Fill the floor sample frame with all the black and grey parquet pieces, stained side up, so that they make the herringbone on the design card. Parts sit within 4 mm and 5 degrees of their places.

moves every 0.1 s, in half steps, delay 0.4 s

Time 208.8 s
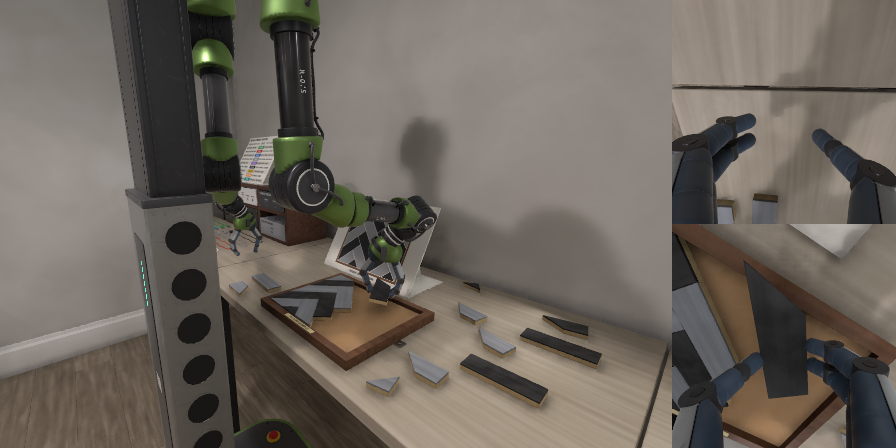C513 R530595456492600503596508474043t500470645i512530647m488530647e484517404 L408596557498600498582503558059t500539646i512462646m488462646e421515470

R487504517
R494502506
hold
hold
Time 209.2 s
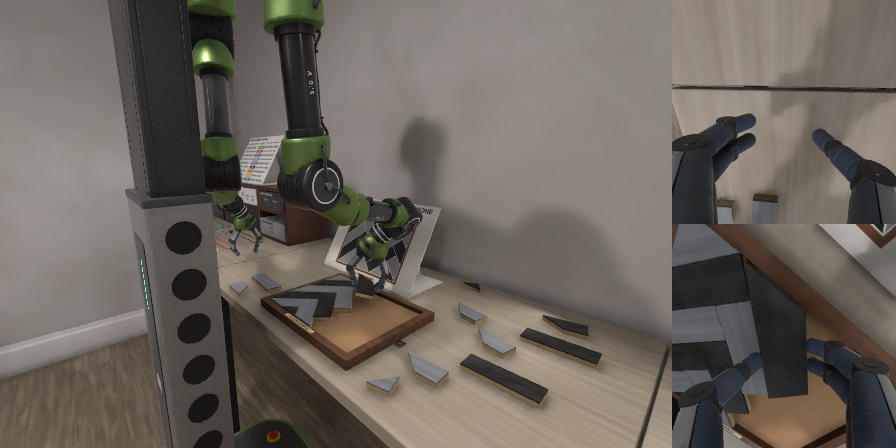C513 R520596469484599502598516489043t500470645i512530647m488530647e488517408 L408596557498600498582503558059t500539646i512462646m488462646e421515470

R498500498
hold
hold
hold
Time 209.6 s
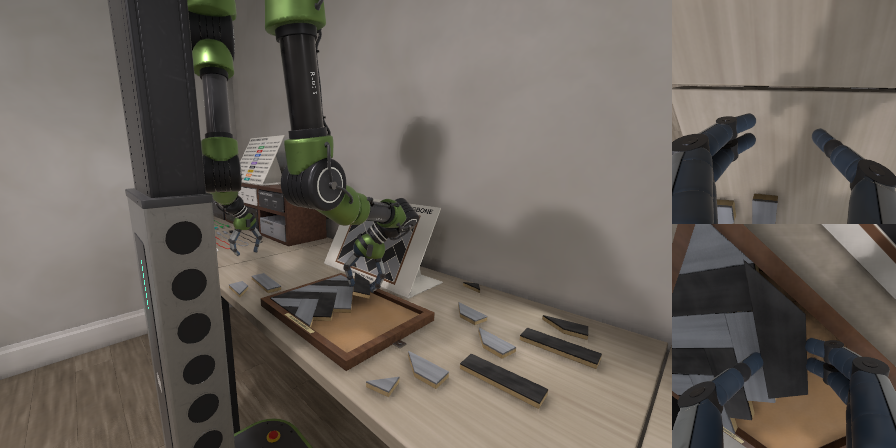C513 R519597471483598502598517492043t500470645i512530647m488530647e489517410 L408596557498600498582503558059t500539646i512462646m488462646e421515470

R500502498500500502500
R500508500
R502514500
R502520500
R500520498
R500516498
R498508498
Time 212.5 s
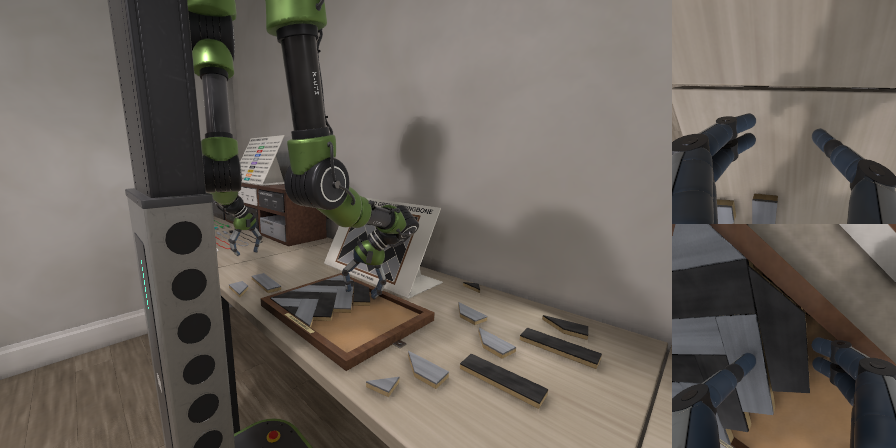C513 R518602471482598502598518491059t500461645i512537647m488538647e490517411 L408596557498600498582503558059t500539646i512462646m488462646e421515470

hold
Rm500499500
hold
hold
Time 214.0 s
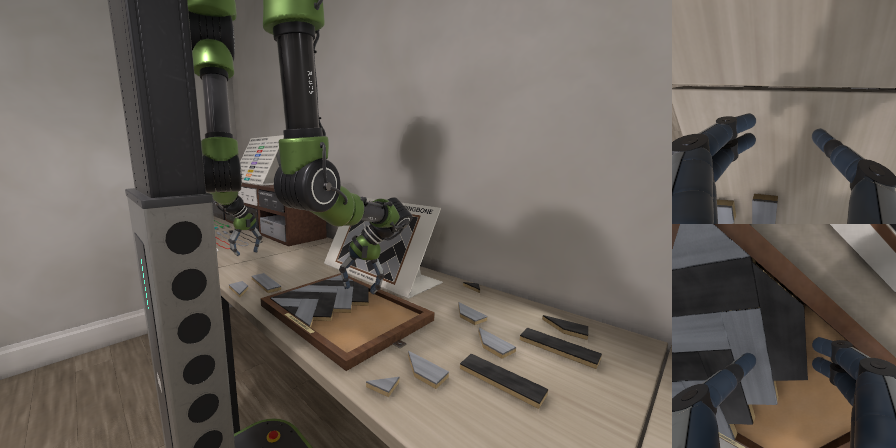C513 R517597470491600500599509488060t500461645i512538647m488538647e486517407 L408596557498600498582503558059t500539646i512462646m488462646e421515470

R530500394498544492500
R528500390498544494500
R524500390498544496500
R518502391498544498500
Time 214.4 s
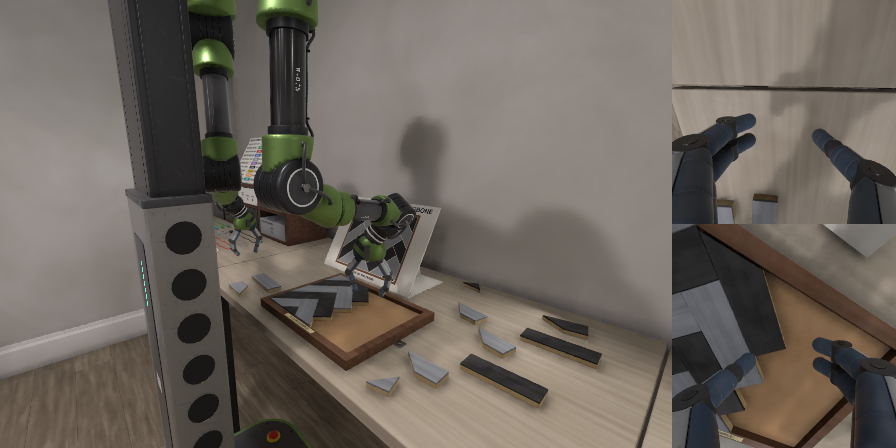C513 R522595459499600500596501474060t500461645i512538647m488538646e478517399 L408596557498600498582503558059t500539646i512462646m488462646e421515470

R514502391498544498500
R508502391498544500500
R504500392498544498500
R499500390498546500500
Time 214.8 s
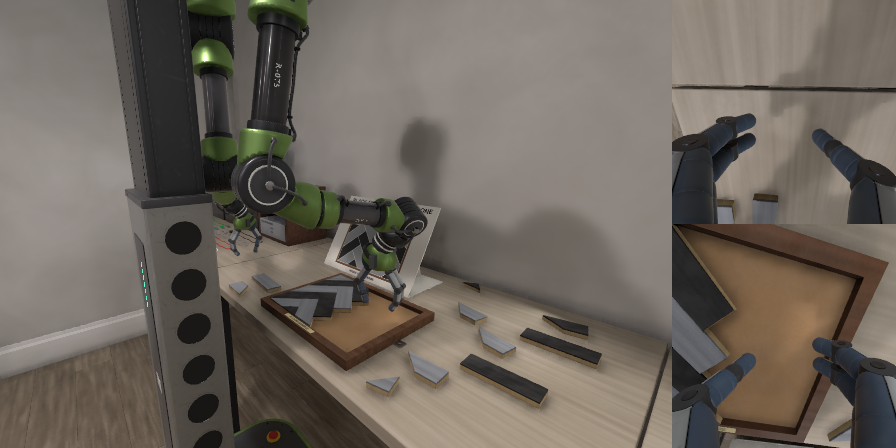C513 R528595438502600499584497446060t500461645i512538647m488538646e466515396 L408596557498600498582503558059t500539646i512462646m488462646e421515470

R493500386498546500500
R489500384498544500500
R485500387498544498500
R481502389498542500500
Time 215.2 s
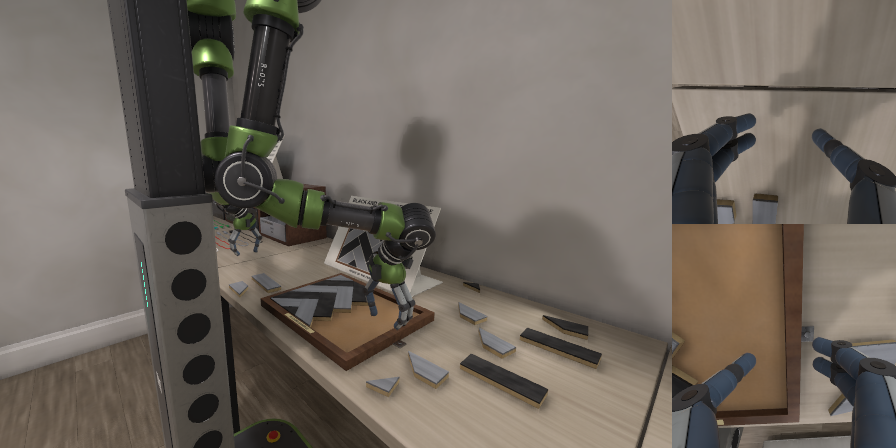C513 R529595421502600498569497428060t500461645i512538647m488538646e458514402 L408596557498600498582503558059t500539646i512462646m488462646e421515470

R480506395498540500500
R481510409498536500500
R482514425498530500500
R483518445498522502500
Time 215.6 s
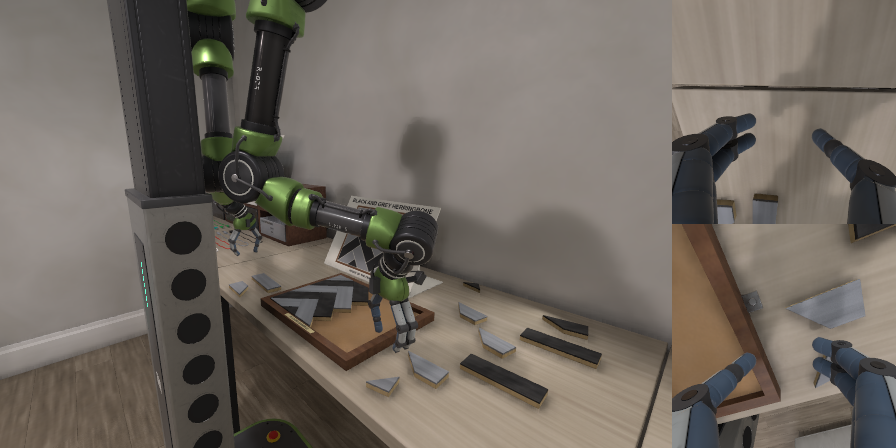C513 R527595398502600498543497410060t500461645i512538647m488538646e457513413 L408596557498600498582503558059t500539646i512462646m488462646e421515470

R488518461498514500500
R493514476498508500500
R497510488
hold
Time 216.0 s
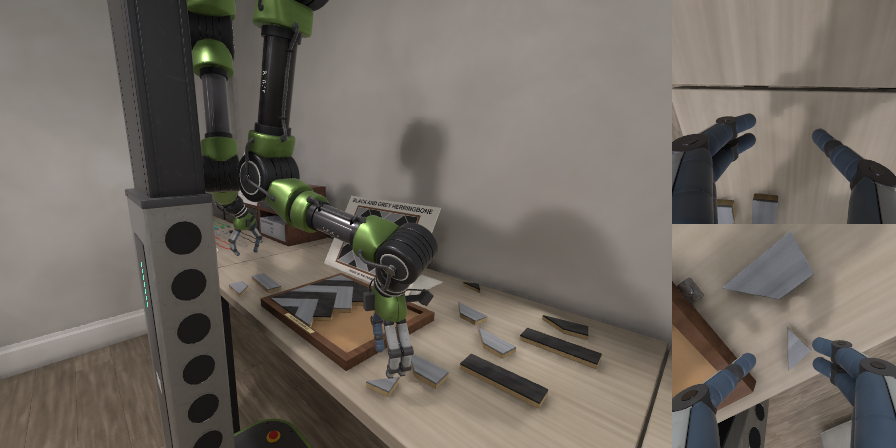C513 R524597383501600498523497403060t500461645i512538647m488538646e464514420 L408596557498600498582503558059t500539646i512462646m488462646e421515470

hold
hold
hold
hold
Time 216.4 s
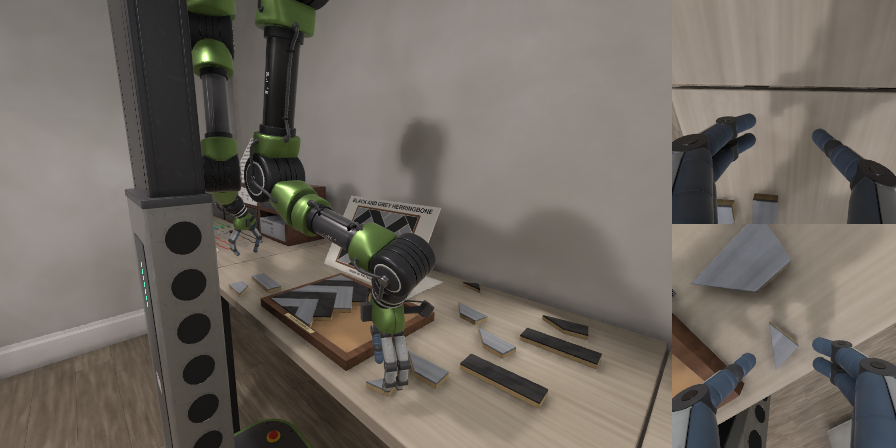C513 R522600379501600497518497402060t500461645i512538647m488538646e467514420 L408596557498600498582503558059t500539646i512462646m488462646e421515470

R498506502t500508500i500492500m500492500
R498514504t500502500i500499500m500499500
R498524504t500505500i500496500m500496500
R498530502t500505500i500495500m500495500
R498528500t500505500i500495500m500495500
R498522498t500505500i500495500m500495500
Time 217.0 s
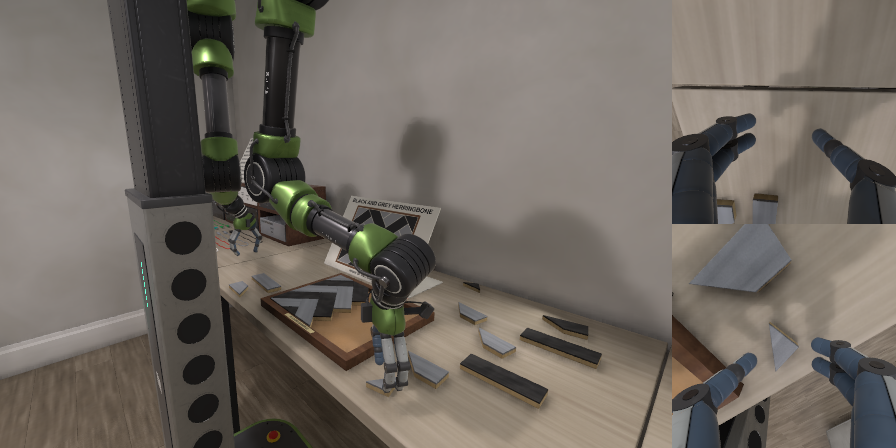C513 R522600379501600497518497402054t500464645i512535647m488535647e467514420 L408596557498600498582503558059t500539646i512462646m488462646e421515470

R498512498t500501500i500499500m500499500
Rt500504499i500496499m500497499
Rt500501500i500497500m500497500
R498498500500500502500t500503500i500497500m500498500
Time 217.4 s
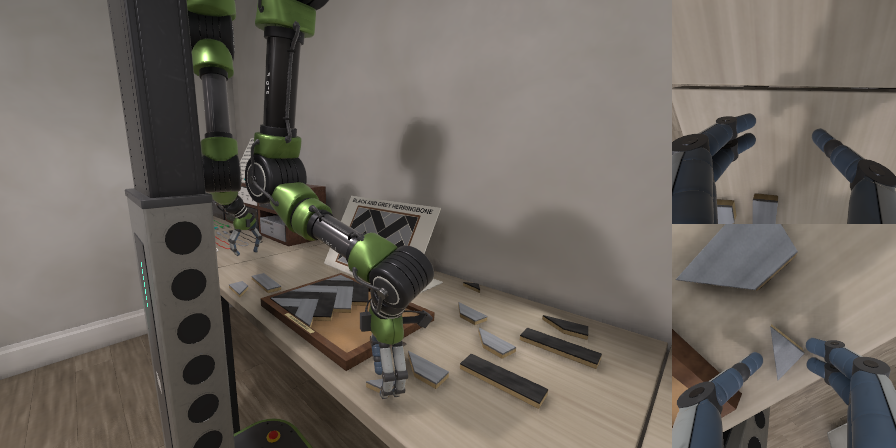C513 R522605380501600497518497402044t500469645i512531647m488531647e468515419 L408596557498600498582503558059t500539646i512462646m488462646e421515470

R500498500t500505499i500496499m500496499
Rt500499500i500499500m500499500
Rt500498500i500501500
Rt500497501
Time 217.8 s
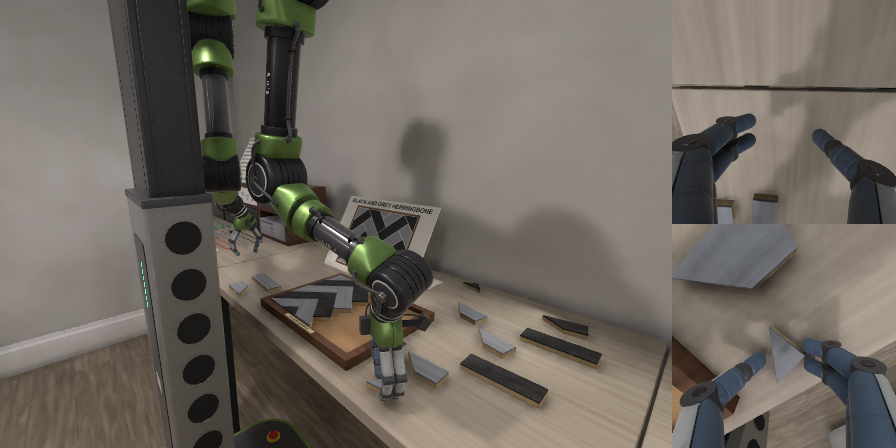C513 R522606380501600497518497402039t500472645i512527646m488528646e469515419 L408596557498600498582503558059t500539646i512462646m488462646e421515470

hold
hold
R500502500
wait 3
Rt500505500i500496500m500497500
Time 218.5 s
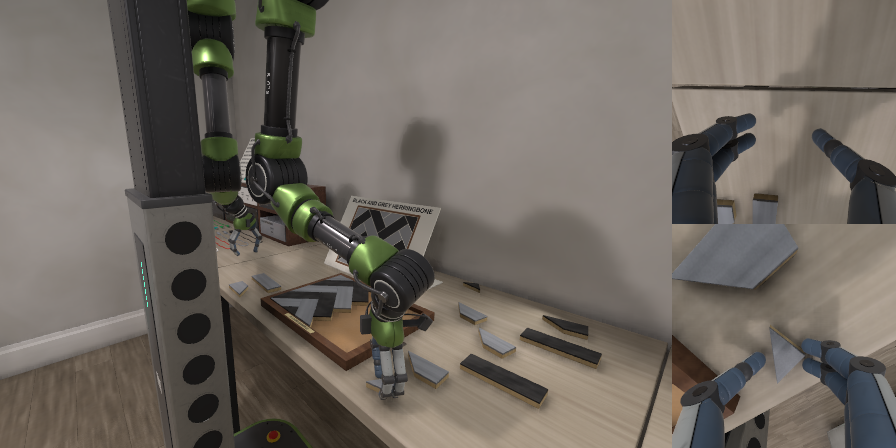C513 R522606380500600497518497402038t500472646i512527646m488527646e469515419 L408596557498600498582503558059t500539646i512462646m488462646e421515470

Rm500496500
Rt500505500i500495500m500496500
Rt500505500i500496500m500496500
Rt500505500i500496500m500496500
Rt500505500i500496500m500496500
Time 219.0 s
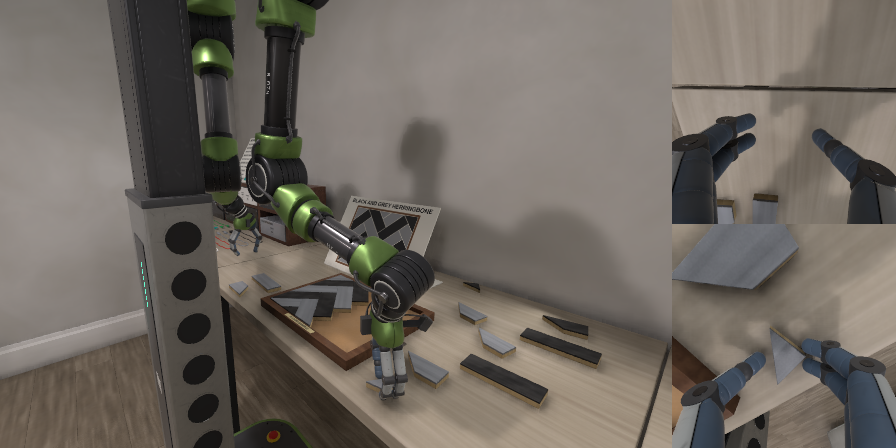C513 R522607380500600497518497402038t500472646i512527646m488527646e469515419 L408596557498600498582503558059t500539646i512462646m488462646e421515470

Rt500505500i500496500m500496500
Rt500501500i500500501m500496500
Rt500503498i500498499m500499499
Rt500507497i500495498m500497498
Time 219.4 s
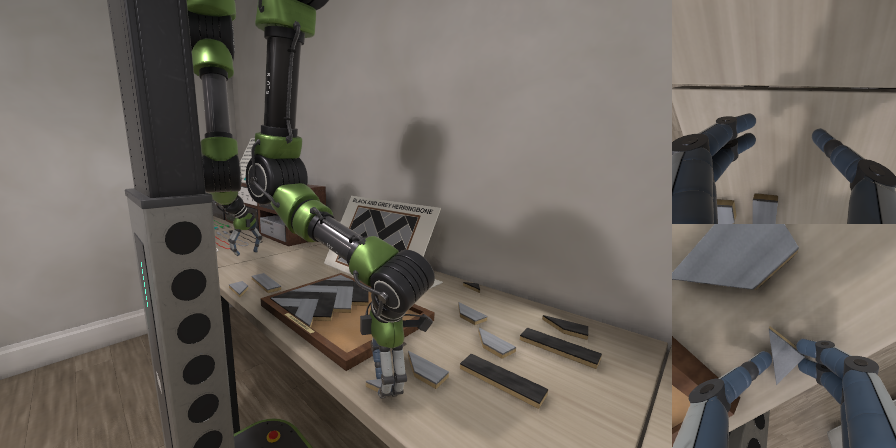C513 R522607380500600497518497402025t500479646i512521646m488522646e469515419 L408596557498600498582503558059t500539646i512462646m488462646e421515470

Rt500510496i500493497m500495498
Rt500508497m500494498
hold
Rt500507498
hold
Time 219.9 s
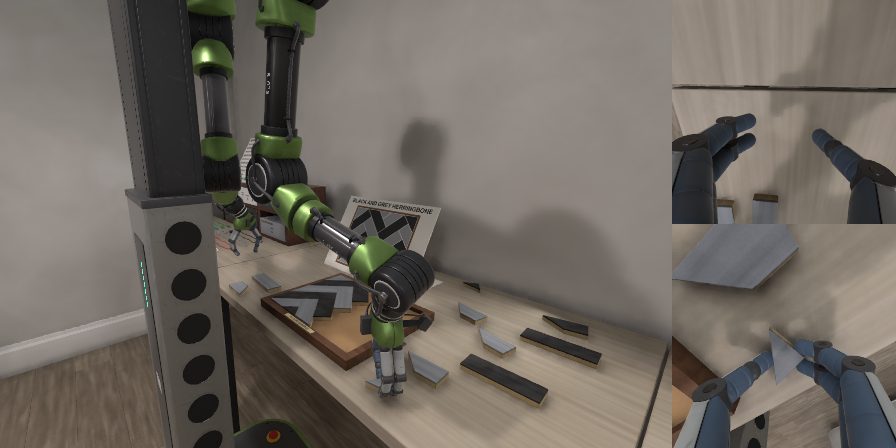C513 R522607380500600497518497402021t500481645i512520647m488520646e469515419 L408596557498600498582503558059t500539646i512462646m488462646e421515470

hold
R500492500
R500484500500500498500
R500472500
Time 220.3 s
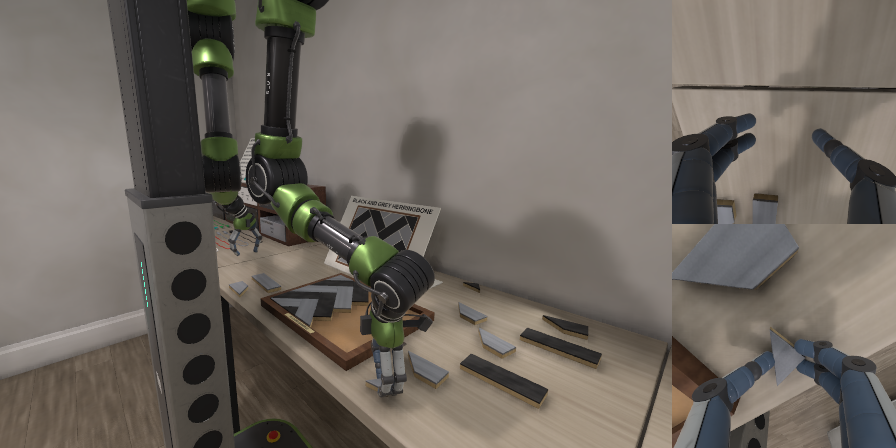C513 R522607380500600497518497402020t500482645i512520646m488520646e469515419 L408596557498600498582503558059t500539646i512462646m488462646e421515470

R498462500
R500456502502496500500
R502454504502492500500
R506462508500486500500
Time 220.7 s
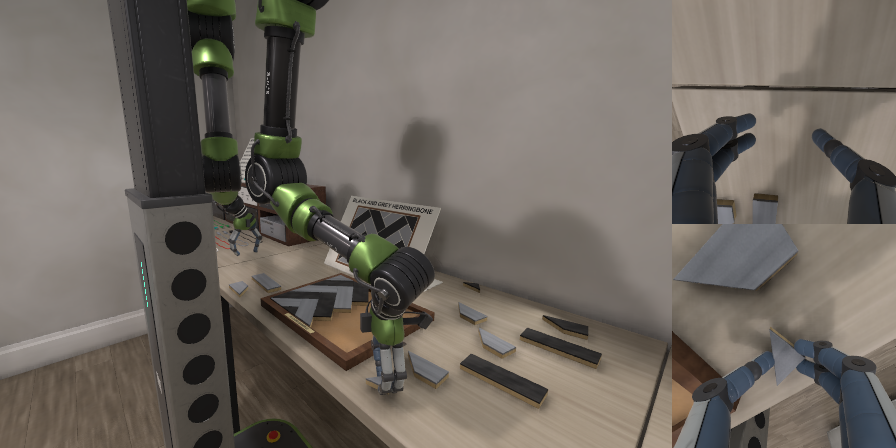C513 R522605380500600497518497402020t500482645i512519646m488520646e468515419 L408596557498600498582503558059t500539646i512462646m488462646e421515470

R509474510500480500500
R513486515498474498500
R517494519498468496500
R519498523498462496500
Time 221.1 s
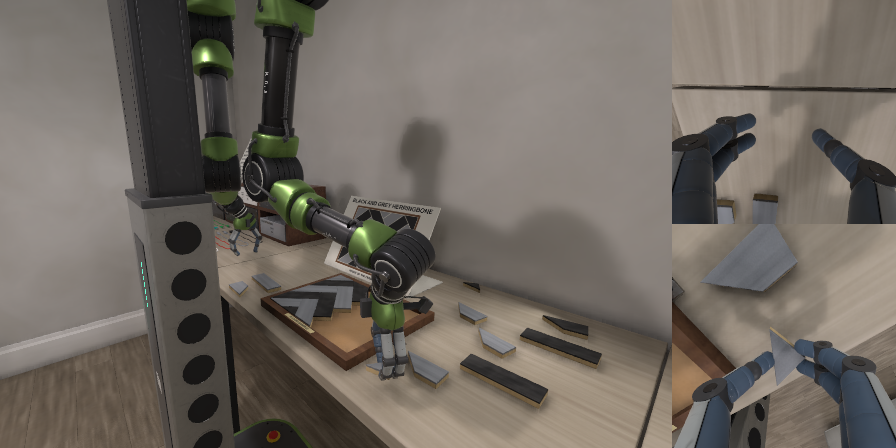C513 R523597380501600497521497402020t500482645i512519646m488520646e466514421 L408596557498600498582503558059t500539646i512462646m488462646e421515470

R521498523498460494500
R522498525498458494500
R520500525496458494500
R518500525496458494500
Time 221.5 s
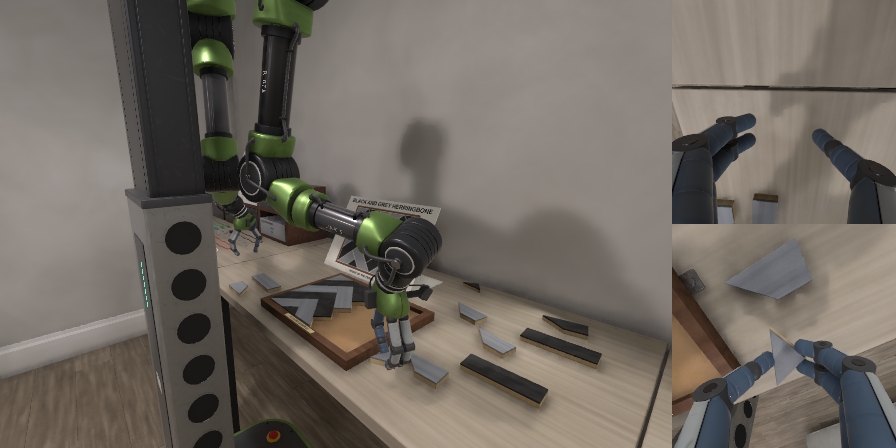C513 R525595383503600496537495407020t500482645i512519646m488520646e464514419 L408596557498600498582503558059t500539646i512462646m488462646e421515470

R517500523496458494500
R515500523498458494500
R515500523498458494500
R515500523498458494500
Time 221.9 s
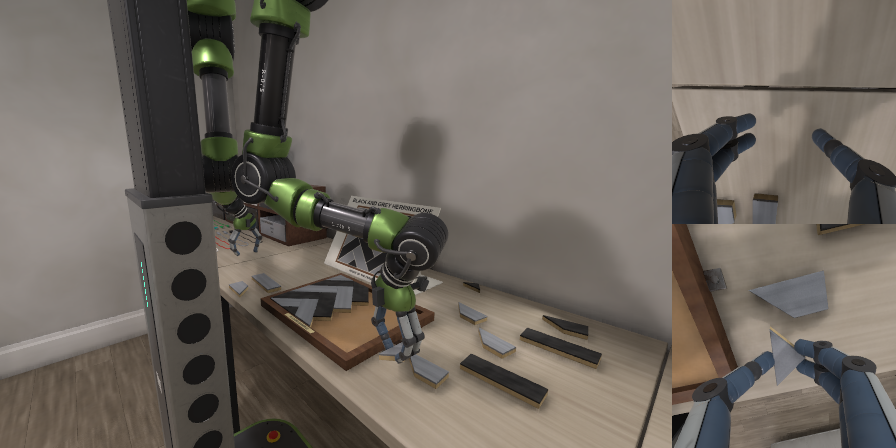C513 R528595387507600495557492418020t500482645i512519646m488520646e463514416 L408596557498600498582503558059t500539646i512462646m488462646e421515470

R517500523496460494500
R517500523496460496500
R515500523498460498500
R513498523498458498500
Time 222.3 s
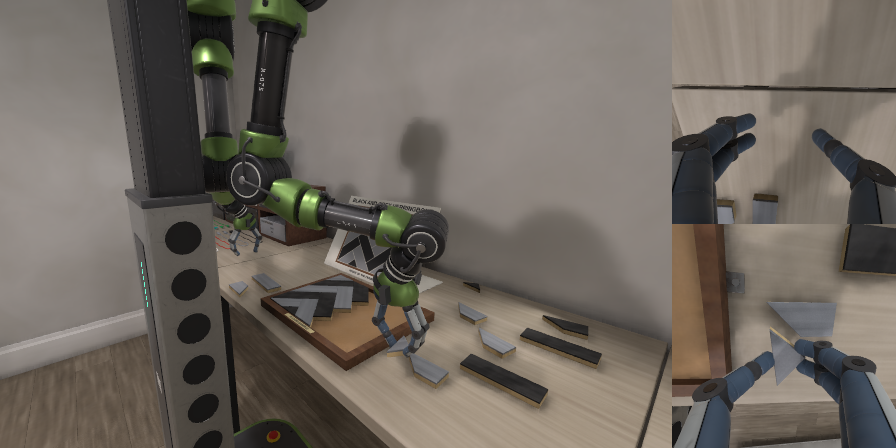C513 R532595392512599495578488438020t500482645i512519646m488520646e461514413 L408596557498600498582503558059t500539646i512462646m488462646e421515470

R512498525498458496500
R512498525498458496500
R511500523498458498500
R513500523498458500500
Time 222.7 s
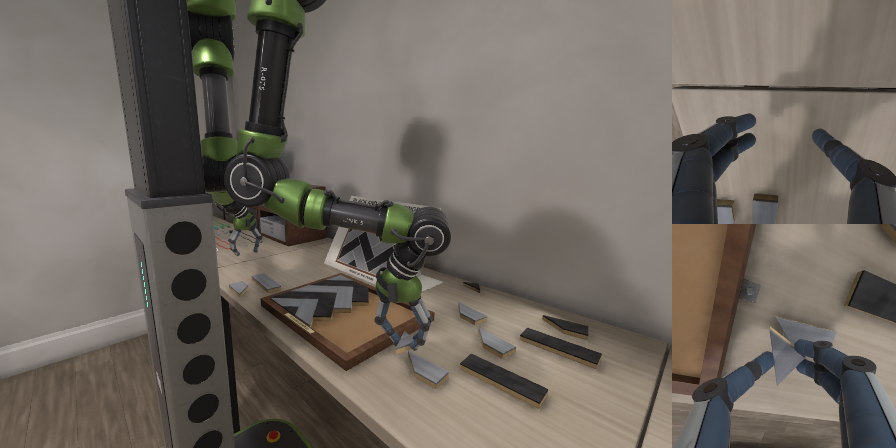C513 R535595397515599497590485460020t500482645i512519646m488520646e461514409 L408596557498600498582503558059t500539646i512462646m488462646e421515470

R513498523498458500500
R511498523496460500500
R509500523496460500500
R510500525496458500500
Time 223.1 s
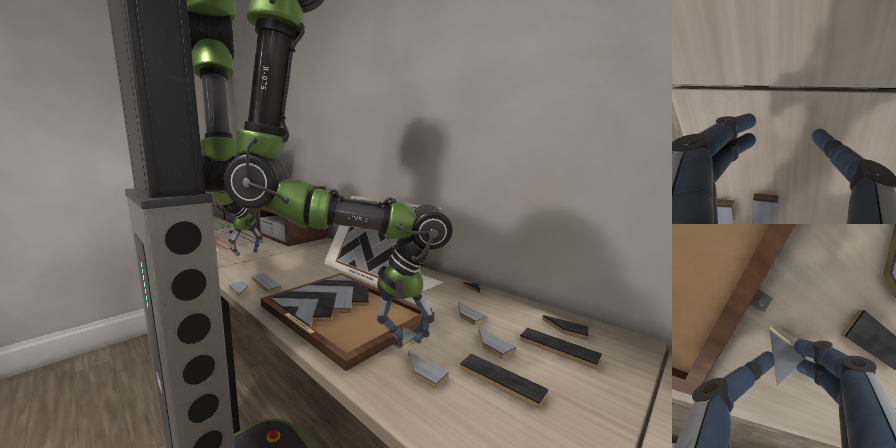C513 R537595401517599499597483485020t500482645i512519646m488520646e462515407 L408596557498600498582503558059t500539646i512462646m488462646e421515470

R510500525498458498500
R510500525498458498500
R509500523498460498500
R510500525496458502500
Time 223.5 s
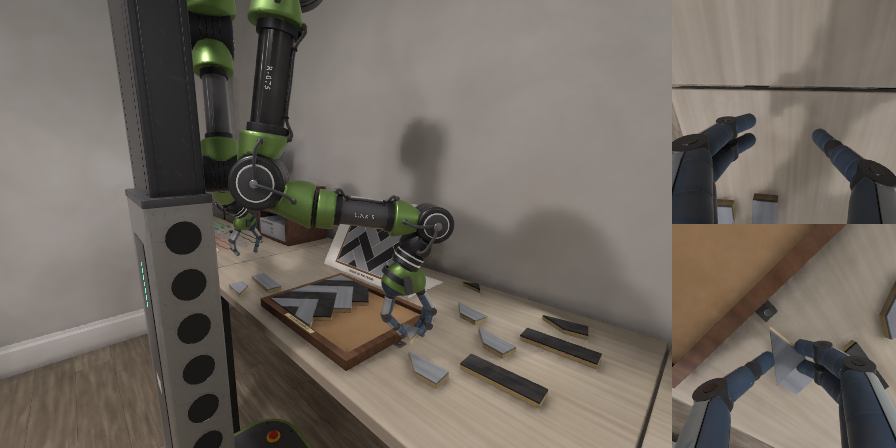C513 R539595405517599501598483510020t500482645i512519646m488520646e464515404 L408596557498600498582503558059t500539646i512462646m488462646e421515470

R510498525496458504500
R510500525496458502500
R507500524496460500500
R505500524496460502500
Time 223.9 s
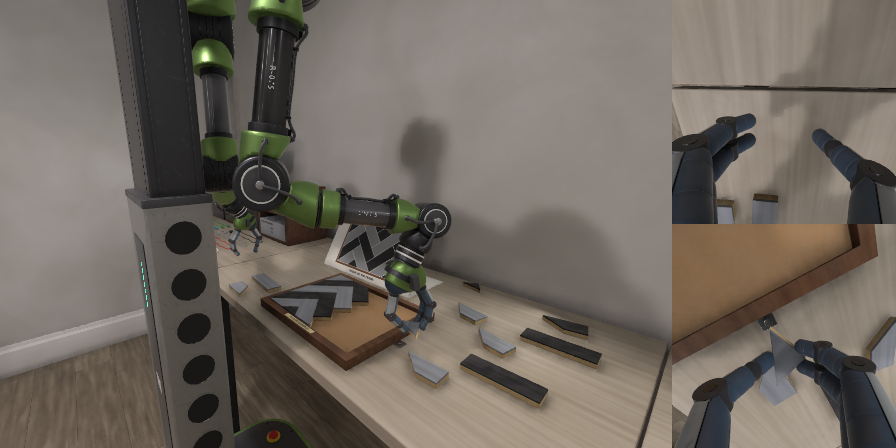C513 R541595410517598504593483532020t500482645i512519646m488520646e465515402 L408596557498600498582503558059t500539646i512462646m488462646e421515470

R505498524496458504500
R505498524496458506500
R503498524494458508500
R503498524494460508500
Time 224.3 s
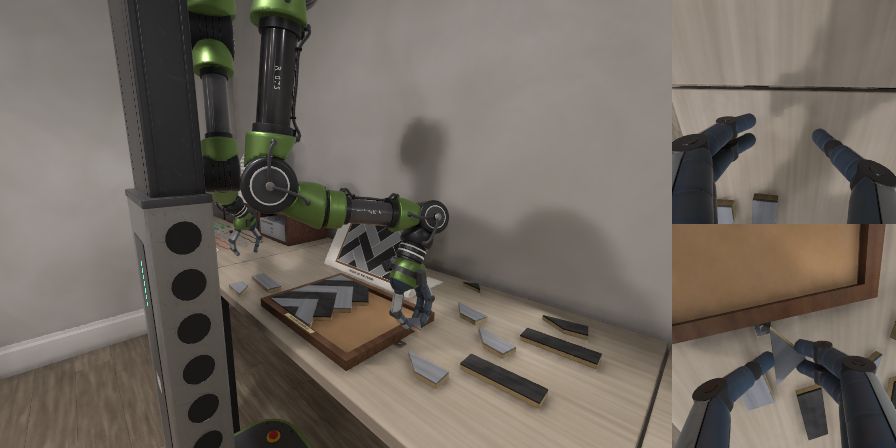C513 R543595415514599505580485558020t500482645i512519646m488520646e468516400 L408596557498600498582503558059t500539646i512462646m488462646e421515470

R506500526494460506500
R506500526496458508500
R503500524496460508500
R501500516496472506500
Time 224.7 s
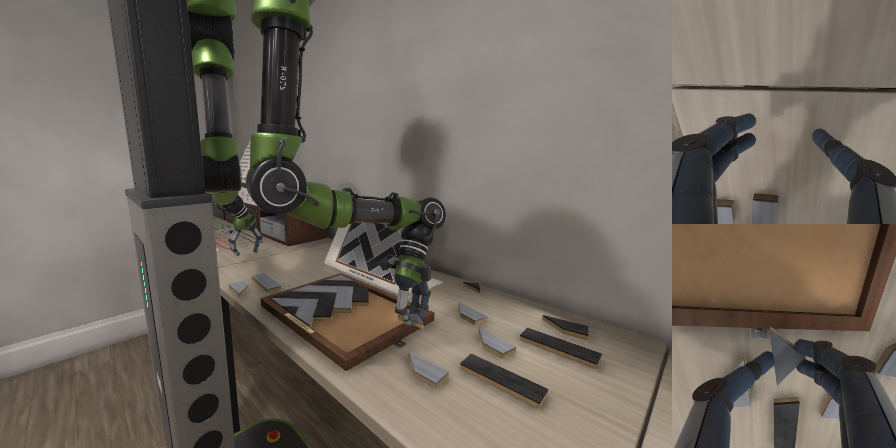C513 R544595419510599505565490575020t500482645i512519646m488520646e471516400 L408596557498600498582503558059t500539646i512462646m488462646e421515470

R500500508
hold
hold
hold
